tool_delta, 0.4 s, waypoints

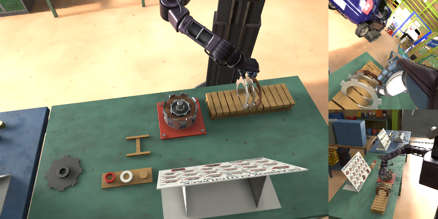R 289 709 654, 16 99 1, 98 -16 13, 11, tips 12 28 105, 20 52 106, 5 51 105, -8 33 55, -18 33 50. Base. Camera 912, -5 81 58, 100 6 0

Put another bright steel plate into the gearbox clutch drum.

R499496546498501502501t500500500m500500500r500500500l500500499 B500500500
